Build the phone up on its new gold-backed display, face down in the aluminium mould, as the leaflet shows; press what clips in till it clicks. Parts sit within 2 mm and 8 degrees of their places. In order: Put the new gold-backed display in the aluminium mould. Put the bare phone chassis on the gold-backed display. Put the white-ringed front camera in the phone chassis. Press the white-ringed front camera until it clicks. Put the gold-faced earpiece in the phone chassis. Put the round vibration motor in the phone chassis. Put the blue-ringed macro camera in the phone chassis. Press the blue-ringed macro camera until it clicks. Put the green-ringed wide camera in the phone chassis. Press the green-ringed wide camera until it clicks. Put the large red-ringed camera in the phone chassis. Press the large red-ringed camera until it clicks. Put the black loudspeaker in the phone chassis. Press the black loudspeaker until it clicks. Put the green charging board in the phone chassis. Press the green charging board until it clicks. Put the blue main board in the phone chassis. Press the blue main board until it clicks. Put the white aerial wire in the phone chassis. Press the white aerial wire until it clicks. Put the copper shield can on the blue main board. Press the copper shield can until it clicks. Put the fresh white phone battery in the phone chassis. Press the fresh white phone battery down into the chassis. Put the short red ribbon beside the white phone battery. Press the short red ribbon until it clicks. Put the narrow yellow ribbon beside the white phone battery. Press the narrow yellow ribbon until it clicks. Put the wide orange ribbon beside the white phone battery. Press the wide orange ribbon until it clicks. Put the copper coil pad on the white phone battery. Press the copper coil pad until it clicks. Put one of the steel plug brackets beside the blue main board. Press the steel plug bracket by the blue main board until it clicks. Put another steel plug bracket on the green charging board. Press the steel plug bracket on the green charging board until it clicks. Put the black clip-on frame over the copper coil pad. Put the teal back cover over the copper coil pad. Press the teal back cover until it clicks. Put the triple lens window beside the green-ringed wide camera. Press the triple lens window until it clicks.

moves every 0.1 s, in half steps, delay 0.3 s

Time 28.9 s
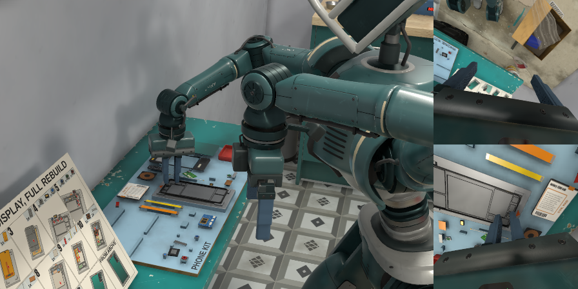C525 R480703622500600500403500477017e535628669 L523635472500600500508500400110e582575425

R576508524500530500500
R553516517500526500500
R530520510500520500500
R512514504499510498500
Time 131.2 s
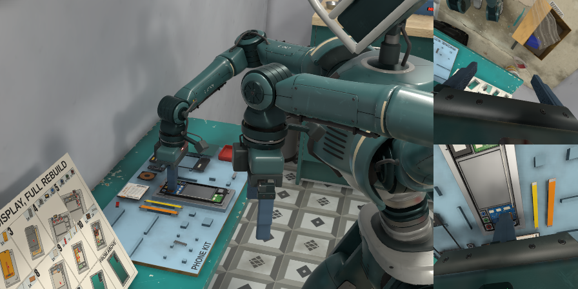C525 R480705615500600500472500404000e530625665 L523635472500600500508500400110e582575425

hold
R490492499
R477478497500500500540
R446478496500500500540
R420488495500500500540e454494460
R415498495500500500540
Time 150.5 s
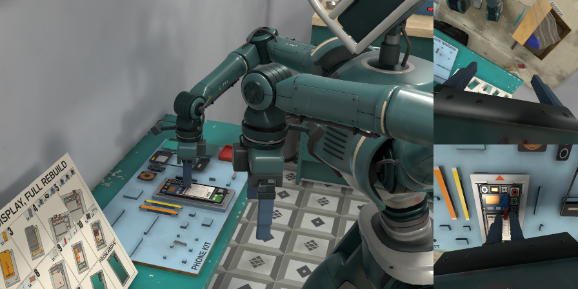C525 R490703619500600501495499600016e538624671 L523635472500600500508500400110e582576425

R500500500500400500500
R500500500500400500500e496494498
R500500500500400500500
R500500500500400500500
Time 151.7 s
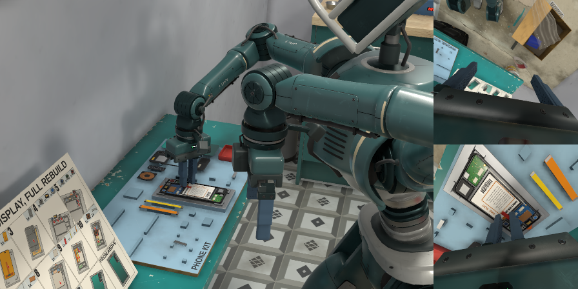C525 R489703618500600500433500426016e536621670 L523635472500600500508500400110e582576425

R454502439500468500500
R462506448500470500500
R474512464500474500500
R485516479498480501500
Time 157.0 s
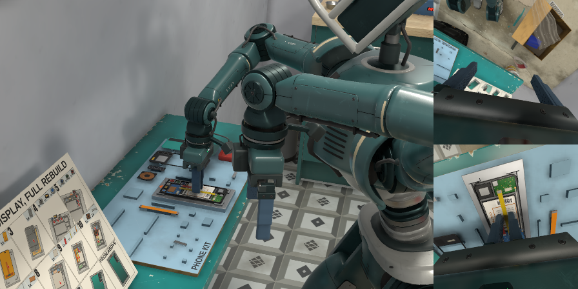C525 R497704613500600500473500404012e536621670 L523635472500600500508500400110e582575425

hold
hold
R500502500
R500504500
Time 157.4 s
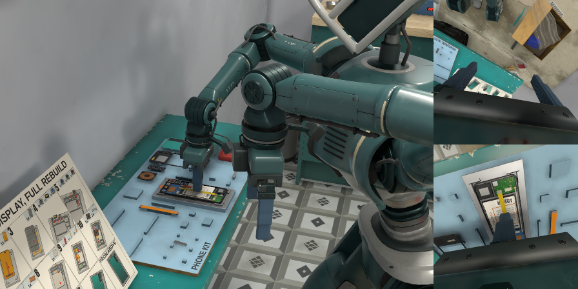C525 R497704613500600500473500404000e536621670 L523635472500600500508500400110e582575425

R500508500
R500510500
hold
hold
R495492496
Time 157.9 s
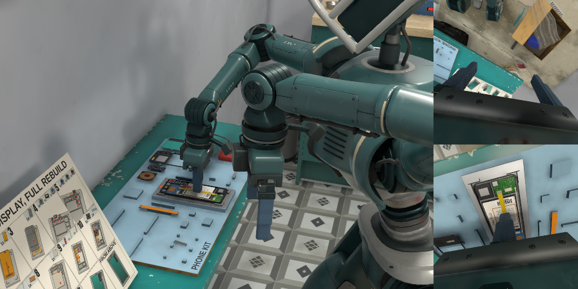C525 R497705613500600500473500404000e536622670 L523635472499600500508500400110e582575425

R487480487500500500519
R464480468
R443486453
R432494443
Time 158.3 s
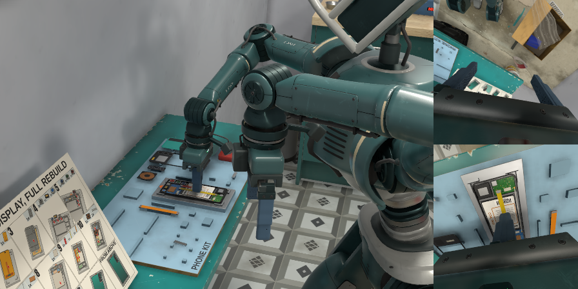C525 R496704612500600500473500404000e536622670 L523635472500600500508500400110e582575425

R434500442
R443506448e449504447
R452510459e460504454
R467514473e471502464
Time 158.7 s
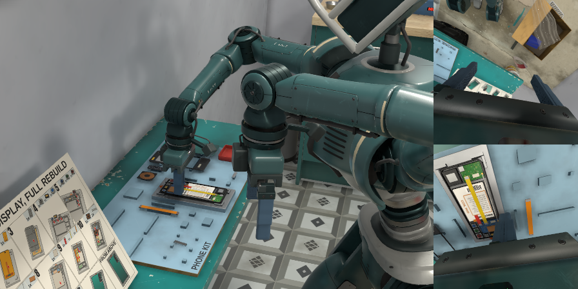C525 R483702602500600501473501404004e525621661 L523635472500600500508500400110e582575425

R481516484e486508481
R491510494e496510493
Re499502498
hold
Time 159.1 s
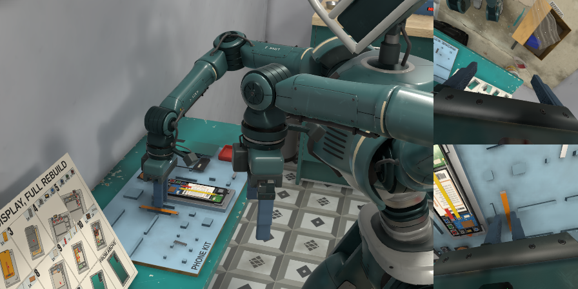C525 R474705593500600501472501404019e515623650 L523635472500600500508500400110e582575425

R500500500
hold
R498508501
R498514501
R500512500
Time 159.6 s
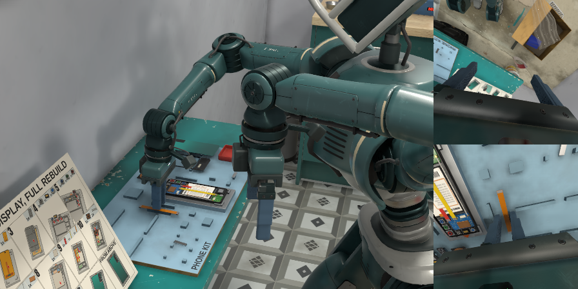C525 R473705593500600500473500404019e514623650 L523635472500600500508500400110e582575425

R501508497
hold
R500502500
R500502500500500500489
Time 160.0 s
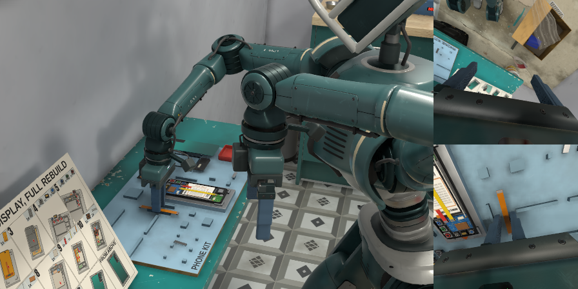C525 R473707593500600501473501404019e514624649 L523635472500600500508500400110e582575425

hold
R500500500
hold
hold
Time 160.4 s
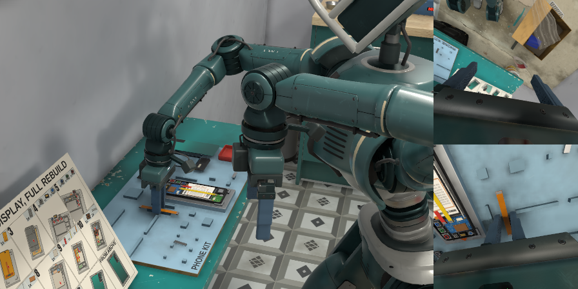C525 R473708593500600501473500404015e514625649 L523635472500600500508500400110e582575425

hold
R500484500
R505468504
R526468519
R552478539
R565488549
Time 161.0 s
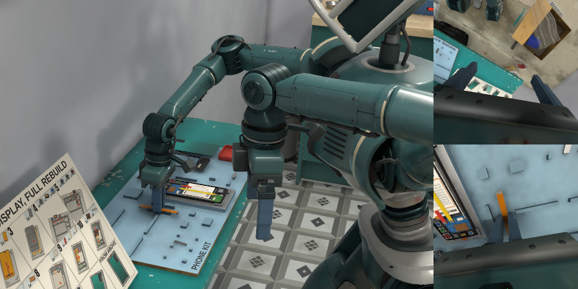C525 R473705593500600500473500404010e515623650 L523635472500600500508500400110e582575425

R568496550
R561502542
R550506535
R536510525
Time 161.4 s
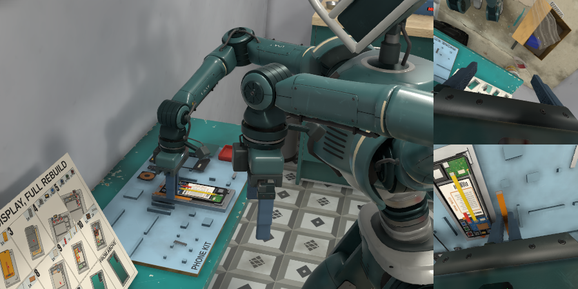C525 R483701600499600500473500404010e522621659 L523635472500600500508500400110e582575425

R524512516
hold
R501502502
hold
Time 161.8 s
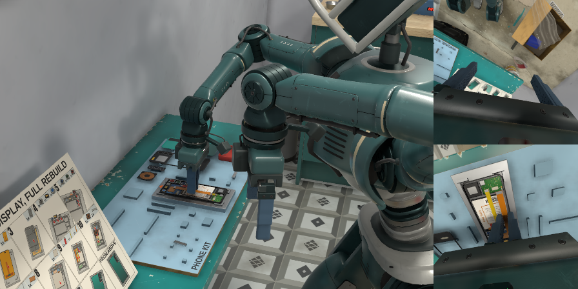C525 R494702608500600500472500404010e532621667 L523635472500600500508500400110e582575425

R500500500
hold
R500502500
R500506500
R500508500
R500506500
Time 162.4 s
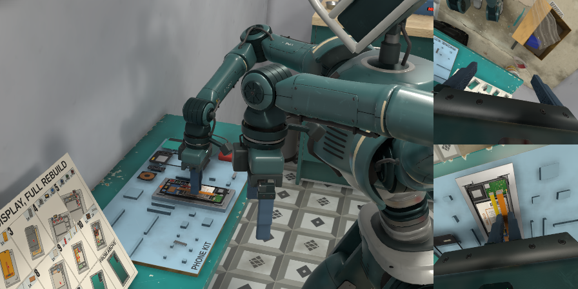C525 R496703609500600501473500404010e533622668 L523635472500600500508500400110e582575425

R500504500
R500504500500500500505
hold
hold
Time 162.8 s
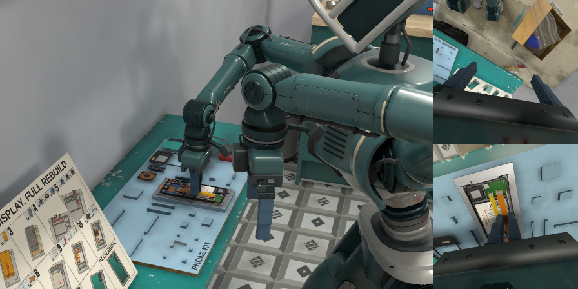C525 R496705609500600501473500404010e533622668 L523635472500600500508500400110e582575425

hold
R500496500
R500494500
hold
hold
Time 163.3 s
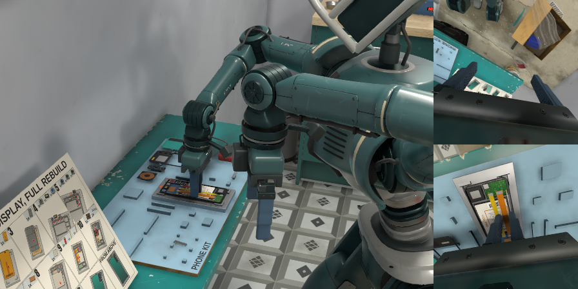C525 R496705609500600501472500404015e533622668 L523635472500600500508500400110e582575425

R500500500500500500485
hold
hold
hold
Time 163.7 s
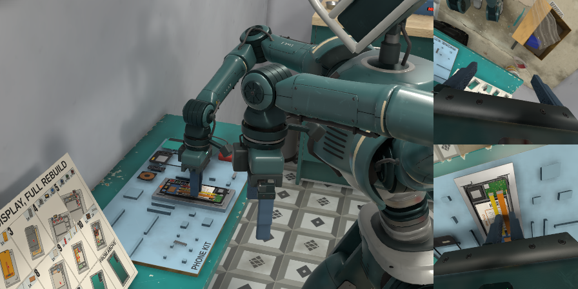C525 R496704609500600500473500404015e533622668 L523635472500600500508500400110e582575425

hold
R500502500
R500504500
R500508500
R500510500
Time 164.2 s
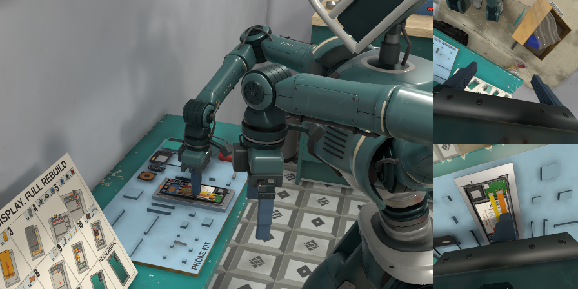C525 R496704609500600500473500404000e533622668 L523635472500600500508500400110e582575425

hold
hold
R494490506e501490502
R485476514500500500540e505484504
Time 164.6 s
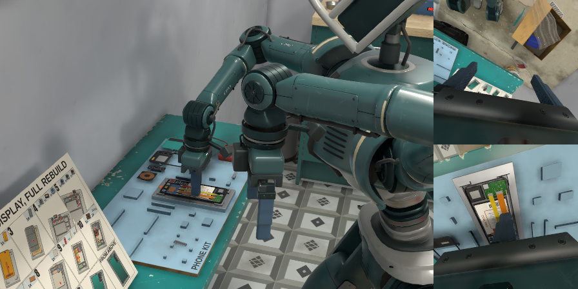C525 R496705609500600501473500404000e533623668 L523635472499600500508500400110e582575425

R460474531500500500540
R437482550500500500540
R427492561500500500540
R424498563
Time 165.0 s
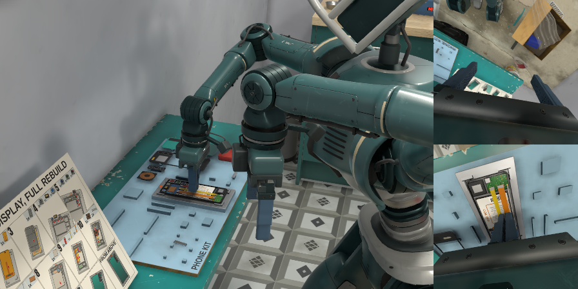C525 R493702611500600500473500404007e533621668 L523635472500600500508500400110e582576425

R423500561
R424504560
R434508554
R447514544
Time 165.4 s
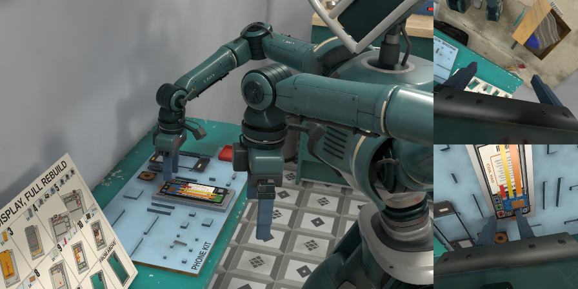C525 R477700625500600500473500404043e533620668 L523635472499600500508500400110e582575425

R464520529
R479522515
R492512507
R498504501
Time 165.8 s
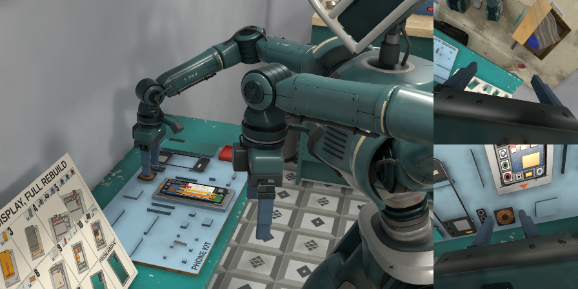C525 R464703636500600500473500404052e528622664 L523635472499600500508500400110e582575425

hold
hold
R500508500
R500516500
R500516500
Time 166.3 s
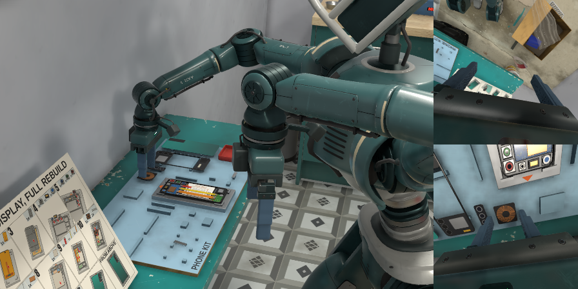C525 R462705637500600501473501404052e527623663 L523635472499600500508500400110e582575425

R500510500
R502506499
R502504499
R500502500
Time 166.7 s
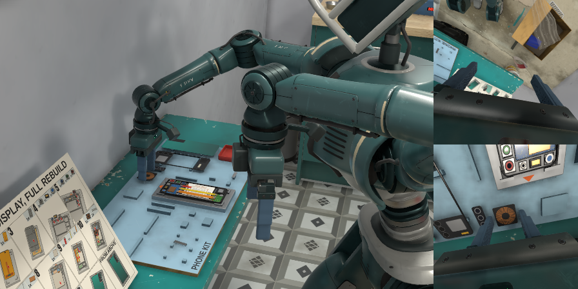C525 R462708637500600501473501404052e526624662 L523635472500600500508500400110e582575425

hold
R500500500500500500486
hold
hold
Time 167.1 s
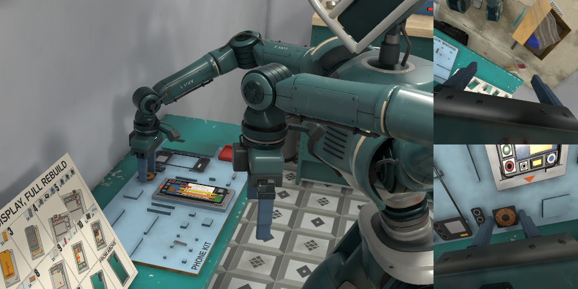C525 R462709637500600501473501404052e526625662 L523635472500600500508500400110e582575425

hold
hold
R500500500500500500494
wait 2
R502482499e498486501
R509464495
R535462476
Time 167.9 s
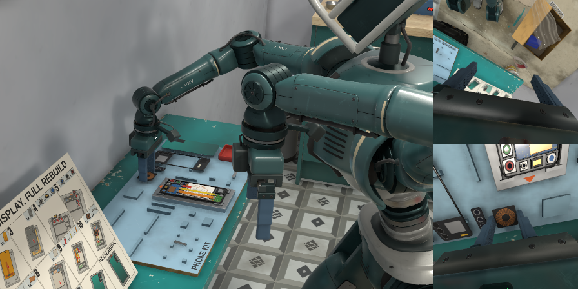C525 R462709637500600501473501404043e526625662 L523635472500600500508500400110e582575425

R561470458
R575482450
R580494447
R581500444
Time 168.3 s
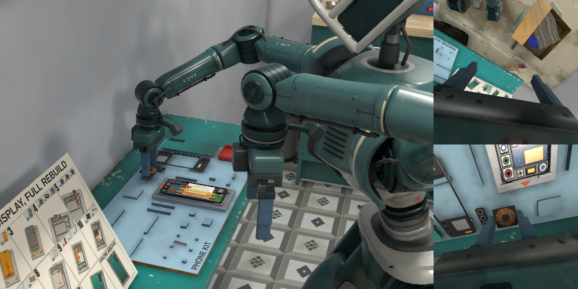C525 R465703635500600501473501404043e529621665 L523635472500600500508500400110e582575425

R579502445
R571506452
R559510462
R542514472
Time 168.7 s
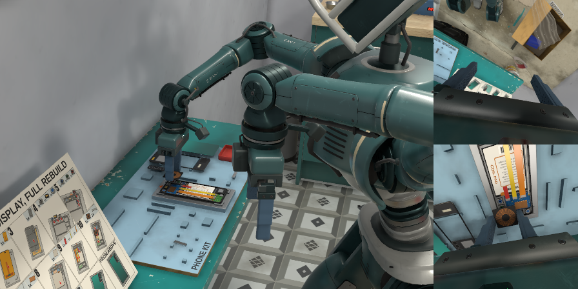C525 R484700621499600501473501404043e536620670 L523635472500600500508500400110e582575425

R525514483
R511510491
hold
hold
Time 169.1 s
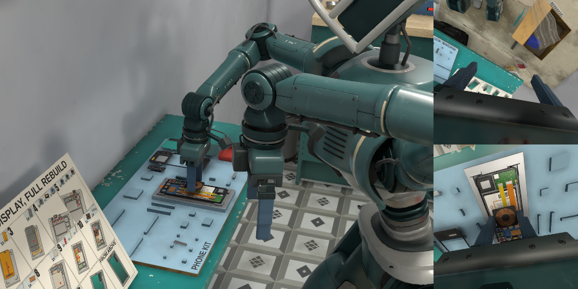C525 R495702614500600501472501404043e537621670 L523635472500600500508500400110e582575425

hold
R498502501
R497504499
R499504498
R500504500
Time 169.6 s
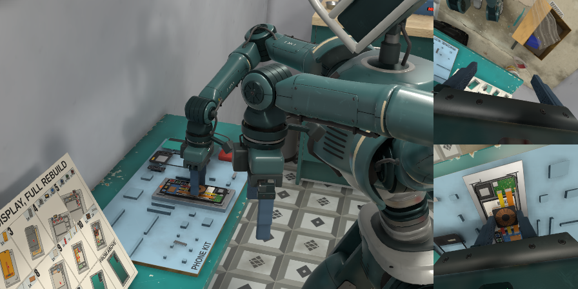C525 R497704613500600501473501404043e536622670 L523635472500600500508500400110e582575425

R500506500
R498504501499500498514
R498502501499500498505
R500500500
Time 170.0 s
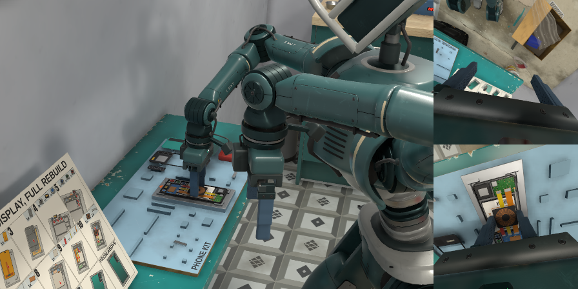C525 R496705613500600501473501404043e536622670 L523635472500600500508500400110e582575425

hold
hold
hold
R500496500
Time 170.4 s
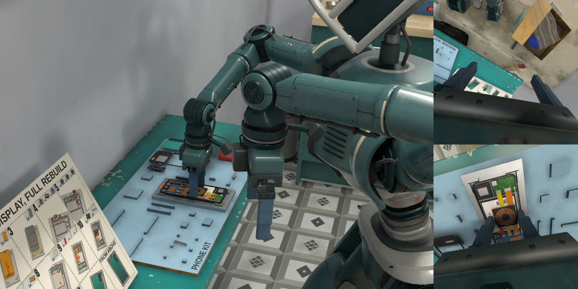C525 R496705613501600500473500404048e536622670 L523635472500600500508500400110e582575425

R500492500
hold
R500498500501500502500
R500500500501500502460
R501500502500500500460
